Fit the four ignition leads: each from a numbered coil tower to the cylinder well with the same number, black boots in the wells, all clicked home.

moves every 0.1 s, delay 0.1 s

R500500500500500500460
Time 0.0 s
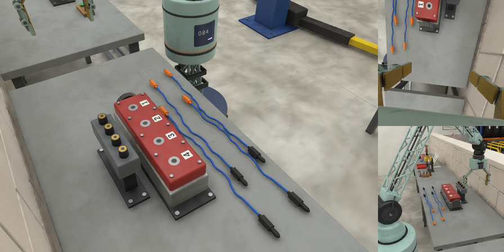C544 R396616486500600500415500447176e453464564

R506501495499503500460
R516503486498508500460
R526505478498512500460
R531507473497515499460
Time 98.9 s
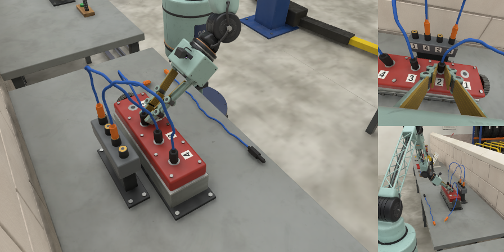C544 R469658426436565460447499585024e518497510

R499500498499500500515
R499501499
hold
hold
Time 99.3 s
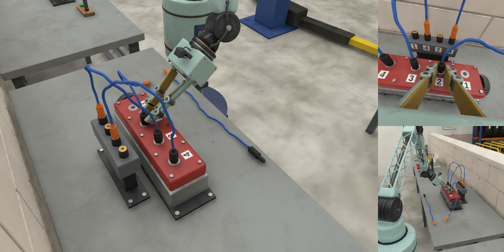C544 R469658426436565459446500584024e518497510

hold
R500500500
hold
hold
R508492505500500500497
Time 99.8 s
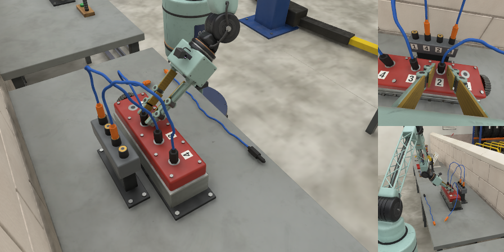C544 R468658425436565459446501584039e517497510

R517484511500500500507
R526474516
R529470517501500500500
R531468522504498499500
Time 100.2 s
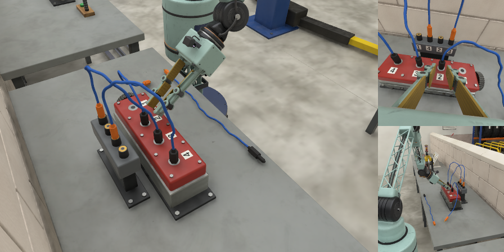C544 R476650430436564457445502584036e522491516

R531469526508495498500
R524473533511492497500
R513479540514491495500
R496488544517492494500
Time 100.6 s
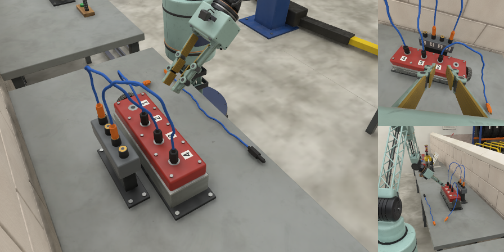C544 R488638443442571459437494578036e526477532

R484497545518493494500
R475506545518495493500
R471510545518496492500
R471510541517496492500
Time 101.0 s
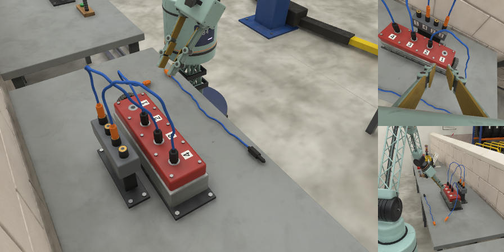C544 R481637463453583471428482567036e516466545

R471508538516496492500
R472508538515497491500
R472510539514498490500
R474513539514497490500
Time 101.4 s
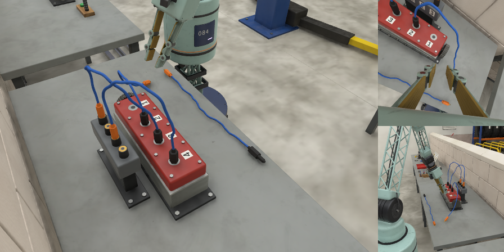C544 R468641480465593487422478558036e503462551

R477516537513497490500
R480521534513497489500
R481525533513497487500
R483530530513497486500
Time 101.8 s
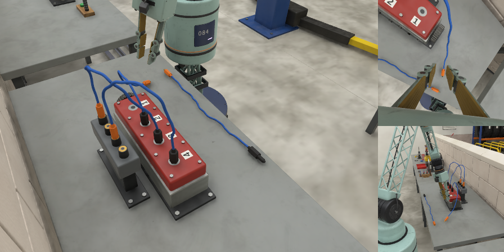C544 R459648495480598503415481550036e489462551

R485535527512497486500
R489538522511496485500
R492538519509496485500
R495534515507496487500
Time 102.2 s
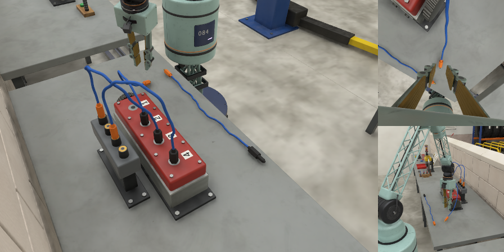C544 R453664506501598519410492542036e472473540

R496526511504498492500
R497517507502499496500
R499507503
hold
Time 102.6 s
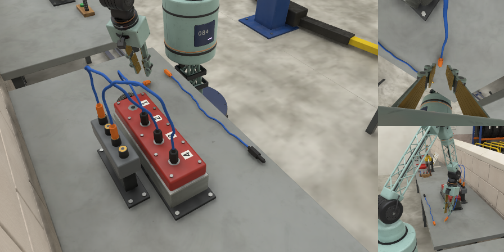C544 R452674510511596525408500539036e461483531

hold
hold
R502510500
R503520502
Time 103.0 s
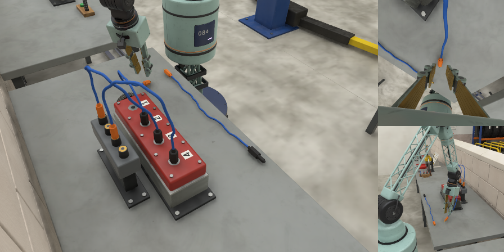C544 R452674510511596525408500539036e460483531

R503526502500501500500
R504525503
R503520502
R502514502
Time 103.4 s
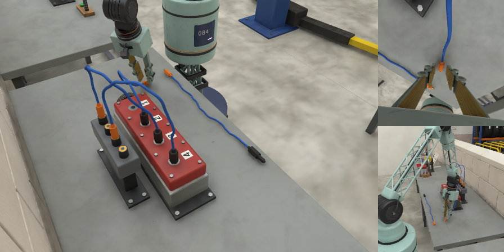C544 R453685511511596525408500540036e458490524

R501507502
hold
hold
hold
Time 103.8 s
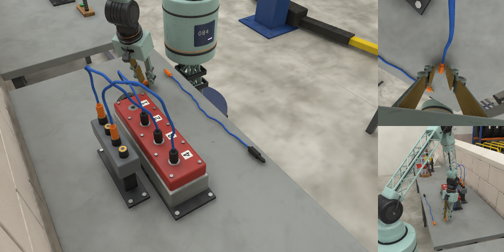C544 R454688512511596525408500540036e458493522

R500500500500500500464
hold
hold
hold
hold
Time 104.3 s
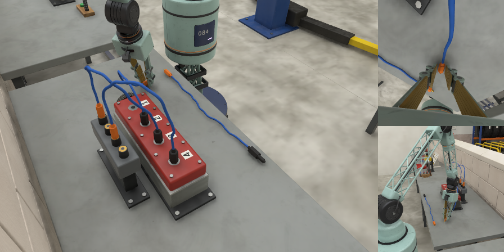C544 R454688512511596525408500540022e458493522

hold
hold
hold
hold
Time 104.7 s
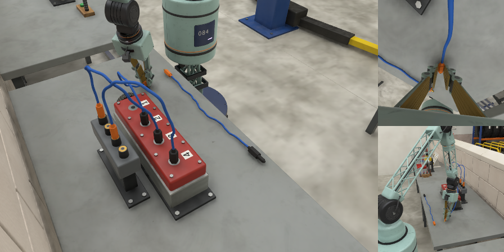C544 R454688512511596525408500540019e458493522

R503488502500500501500
R508474505499500502500
R513462507498500505500
R515458508497500507500
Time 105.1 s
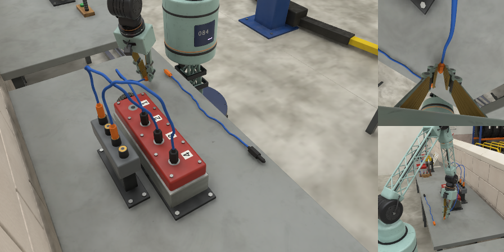C544 R456680513509597523408499540019e461488526

R516453507497499508500
R517451506496499509500
R519452502495499509500
R521453498493498509500
